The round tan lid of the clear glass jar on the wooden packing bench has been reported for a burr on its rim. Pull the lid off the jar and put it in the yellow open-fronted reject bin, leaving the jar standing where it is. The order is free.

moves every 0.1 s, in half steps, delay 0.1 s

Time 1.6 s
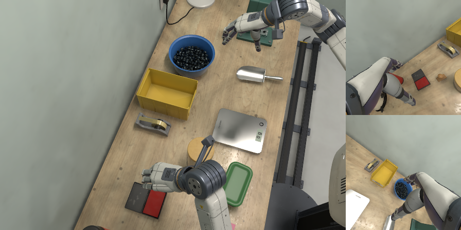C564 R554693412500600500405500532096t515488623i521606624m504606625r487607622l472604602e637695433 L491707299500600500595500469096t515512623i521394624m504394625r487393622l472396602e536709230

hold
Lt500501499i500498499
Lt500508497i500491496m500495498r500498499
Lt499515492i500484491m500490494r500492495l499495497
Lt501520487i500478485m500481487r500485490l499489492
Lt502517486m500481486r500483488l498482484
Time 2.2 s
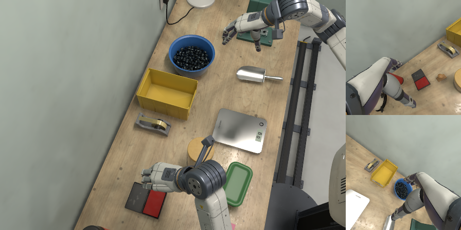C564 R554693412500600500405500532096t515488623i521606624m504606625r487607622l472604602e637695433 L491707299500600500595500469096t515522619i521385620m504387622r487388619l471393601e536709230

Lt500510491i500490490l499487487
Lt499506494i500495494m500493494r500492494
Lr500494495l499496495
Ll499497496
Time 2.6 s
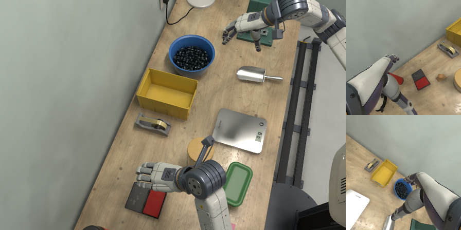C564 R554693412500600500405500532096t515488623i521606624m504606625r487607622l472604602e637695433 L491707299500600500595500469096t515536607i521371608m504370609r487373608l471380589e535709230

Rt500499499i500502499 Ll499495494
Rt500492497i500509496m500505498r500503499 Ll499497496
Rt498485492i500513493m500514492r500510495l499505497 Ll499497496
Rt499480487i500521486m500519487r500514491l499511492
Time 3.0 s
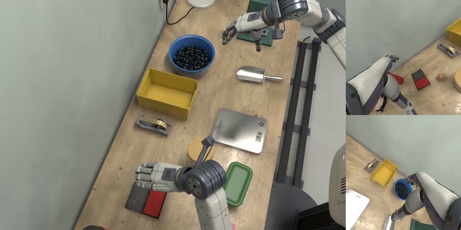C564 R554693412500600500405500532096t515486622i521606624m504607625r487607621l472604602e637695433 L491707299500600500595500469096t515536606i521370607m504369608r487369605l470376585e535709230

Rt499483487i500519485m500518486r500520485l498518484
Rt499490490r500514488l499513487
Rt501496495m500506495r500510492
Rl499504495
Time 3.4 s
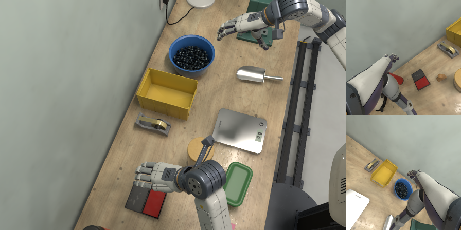C564 R554693412500600500405500532096t513464607i521629608m504629610r487628606l470621589e637695433 L491707299500600500595500469096t515536606i521370607m504369608r487369605l469375583e535709230

Rt502501500i500498501m500499501r500499501l500502498 Lt500499501i500501501m500501501r500501501l500501501
R497502494t501508508i500488510m500488510r500487510l501494505 L502504500502500500500t500495505i500505505m500505505r500505504l501504505
R494504485t500512510l501495505 L506508501506498499500
R488506476i500492506m500492506r500495504l501496504 L512514500510496498500t500496504i500505505m500506505r500505504
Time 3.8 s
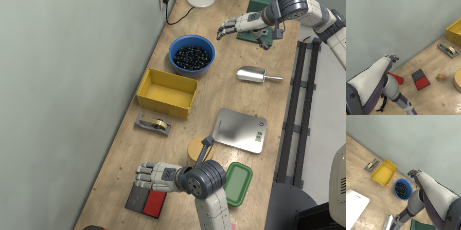C564 R554693412500600500405500532096t515468611i521624613m504624614r487624611l471618591e636695433 L491707299500600501595500469096t515534609i521373610m504372611r487372607l470377586e536710229

R485508470t500505504i500498501m500499500r500497502l500497503 L514520500514496500500t500497502i500505504m500506504r500504504l501502503
R482512462t500504501i500494502m500497500 L516524500518494499500t500497502i500504503m500504503r500504503l501503503
R481514456t500496497i500498502m500498502l500498502 L518528501520494499500t500497502l501503503
R478514451t500499499i500499501m500498502e473494494 L520530501522494499500
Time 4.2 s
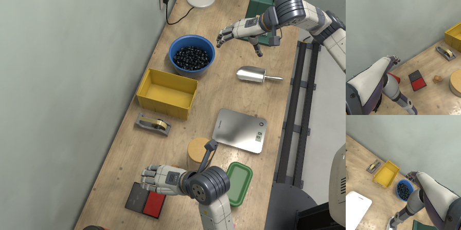C564 R551695406500600500405500532096t515477617i521616617m504618617r487618615l471614595e631696432 L494711300501599511596502472096t515530613i521378614m504378616r487377611l471382591e539717226

R478516449t500504502i500500501m500499500e473490494 L523534503522494499500t500498501i500503502m500502501
R475516443t500519507i500491503m500494501 L525536502524492496500t500499500i500501500m500501500
R473518439t500501501i500501500m500500501 L527538502526490496500t500499501i500502501m500501500
R470520438i500503499m500501501 L527540502528490498500t500501500i500499499m500499500
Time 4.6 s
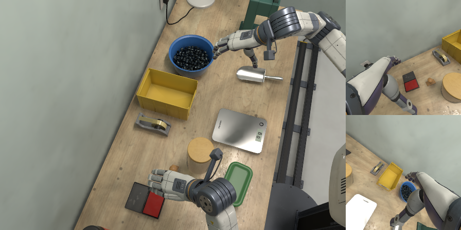C564 R546698395500600500405500532096t515485620i521611620m504614619r487618615l471614595e623696429 L499718301501597526597505478096t515527614i521381615m504380616r487378611l472384593e545726221

R470522434i500505498e453494483 L529544504530492497500t500501500m500499500
R469524432m500501499e455490483 L531546503530492497500
R469524432 L531546503530490497500
R467526430 L533548505532490497500
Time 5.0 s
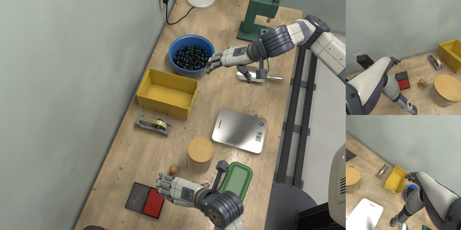C564 R541701384500600500405500532096t515477618i521616618m504617620r487618615l471614595e616695427 L503725302501591542598507484096t515528614i521380615m504379616r487378611l472384593e552734217

R467526430 L531548507532490497500
R467530430e451494471 L531548507534490497500
R467532430e453492471 L534550509534490499500
R469532432 L534550509532490499500
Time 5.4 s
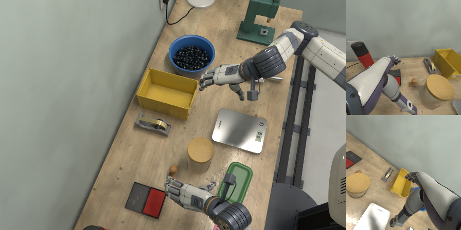C564 R534708369500600500405500532096t515477617i521616618m504617619r487618615l471614595e603695419 L510735305498577563599508493096t515528614i521380615m504379616r487378611l472384593e570748211

R470534434 L530550510532490497500
R470536434 L528548512532490497500
R468538438 L526550512532490497500
R473538439 L526548514530490497500e588532507
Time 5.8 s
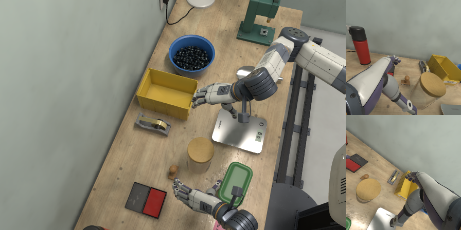C564 R529714357500600500405500532096t515477617i521616618m504617619r487618615l471614595e596696414 L515743307495564577600507501096t515528614i521380615m504379616r487378611l472384593e583755210

R475540445 L524546514528490498500
R478540449 L522542515526490498500
R479542455 L521540515526492498500
R482542460 L517538518524492498500
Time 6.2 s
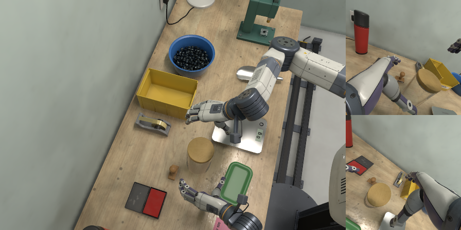C564 R523721346500600500405500532096t515477617i521616618m504617619r487618615l471614595e589699406 L520751310490548587600505508096t515528614i521380615m504379616r487378612l472384593e600761212

R485542466e486526474 L513536518522494499500
R488540472 L509532519520494499500
R493540479 L507526517518494497500
R494534485 L504520516516494498500
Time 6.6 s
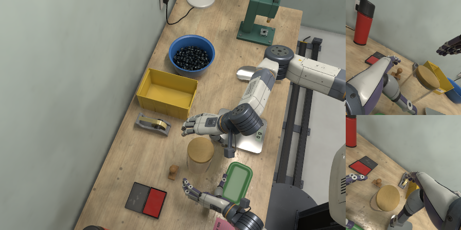C564 R520729339500600500405500532096t515477617i521616618m504617619r487618615l471614595e586704400 L523758314487535593599502513096t515528614i521380615m504379616r487378611l472384593e611765217

R497530490 L502516514512496498500
R499520494 L500510512508498501500
hold
L500502502
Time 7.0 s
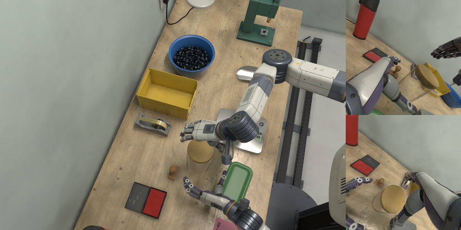C564 R519735337500600500405500532096t515477617i521616618m504617619r487618615l471614595e585706399 L523761317484526595599500516096t515528614i521380615m504379616r487378611l472384593e616766222

hold
hold
R500504502 L499502506t500499500r500501501l500499499
R500510502m500499501r500499501 L496504513m500501500r500501502
R500516500 L495506523t500495502i500502501m500502501
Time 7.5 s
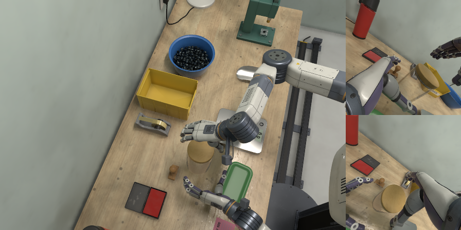C564 R519736337500600500405500532096t515477617i521616618m504617619r487618615l471614595e585706399 L523761317484526595599500516096t515527614i521380615m504379616r487378612l472384593e616766222

R500520500t500502500i500499500m500501500l500499501 L494506529t500498501r500502501l499500500
R500522498t500501500m500499500 L495508533t500495502i500502501
R500524500t500502501r500499501 L494510537t500500501i500502502m500502502r500502501l500501501
R500524500t500504502i500498501m500498501l500499501 L494512539t500495503i500502501m500502501
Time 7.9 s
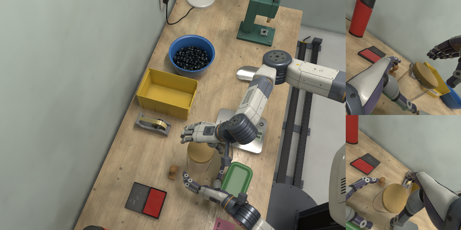C564 R519740337500600500405500532096t515478617i521615618m504616619r487617616l472613596e586709399 L522763323484526595599500516096t515523616i521382616m504381617r488381613l472385595e615768229

R500526502t500501500i500499501r500498501 L494510541t500501500i500502502m500502502r500502502
R500526500t500505502 L494510539t500498501i500501501m500501501
R500526500t500499500i500499501m500499501l500499501 L496510537t500492503i500504502m500503501r500502501l500501501
R500524498t500504502m500498501 L495510533t500500501i500501501m500501501
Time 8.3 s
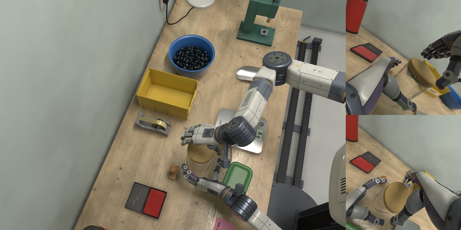C564 R519745337500600500405500532096t515482619i521614619m504615620r488615617l472612596e587711399 L521765331484526595599500516096t515522618i521383618m504383619r488382615l472385595e614769237

R500522500t500499500r500499501l500498501 L497510531t500497501i500502501m500502501r500502501l500502502
R500518498t500505502i500496502m500497501e503516495 L496508525t500505498
R500512500t500498499i500501500m500501500 L497506519t500499500
R502506500i500500501m500501500 L498502510t500492503i500505502m500503501
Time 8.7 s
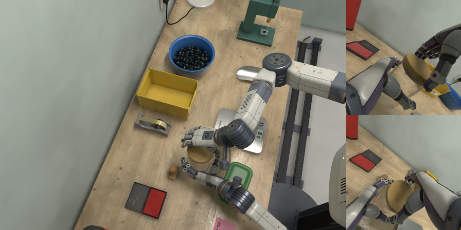C564 R519749337500600500405500532096t515484620i521612621m504612621r488614618l472610598e588713399 L520766337484526595599500516096t515520619i521386619m504385620r488384616l472387596e614769242

R500502500t500497499i500501500m500501500 Lt500499500i500499500m500501500
Lt500495502i500502501m500502501
Lt500502500i500501502m500503503r500504503l500504503
Li500503503
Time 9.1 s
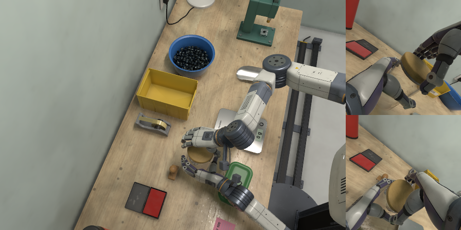C564 R519749337500600500405500532096t515481619i521612621m504614621r488614618l472610598e588713399 L520766338484526595599500516096t515516620i521387620m504386620r488385616l472387596e614769243

Lt500500501i500504503m500504503r500505503
Lt500498502i500508504m500506503r500506503l500507505
Lt500496502i500504502m500506502r500505502
Lt501495502m500506501r500505502
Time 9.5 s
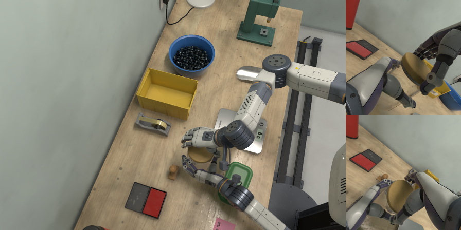C564 R519749336500600500405500532096t515481619i521612621m504613621r488614618l472610598e588713399 L520766337484526595599500516096t514516621i521392623m504392625r488391621l472394601e614769243

Lt501499500m500505500r500504501
Lm500505500r500506500l500501501
Lm500505500
Lm500505500r500504500l500498499
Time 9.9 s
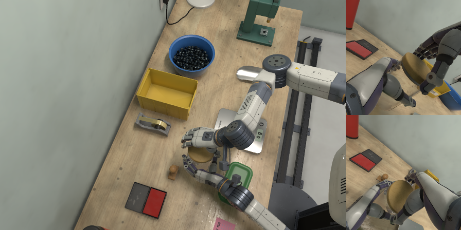C564 R519749337500600500405500532096t515481619i521612621m504613621r488614618l472610598e588713399 L520767337484526595599500516096t515515622i521391623m504399625r488399621l472398604e614769243

Lt500492502i500506502m500502500l500501500
Lt500473505i500515505m500506501l500502501
Lt501455502i500524505m500512500r500502500l500499500
Lt501452500i499525504m500515500r500508501l500497498
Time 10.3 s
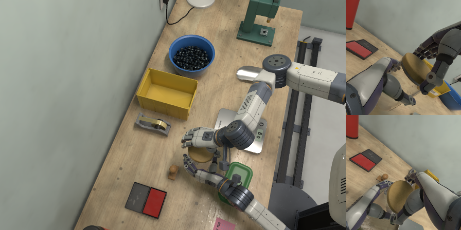C564 R519749337500600500405500532096t515481619i521612621m504613621r488614618l472610598e588713399 L520766337484526595599500516096t515511623i521395624m504400626r488399622l472400604e614769243

Lt502450500i499529503m500522498r500509501l500498499
Lt502447500i500528502r500510501l500503502
Ll500503502
Li500525503l500502501
Li500525503l500502501
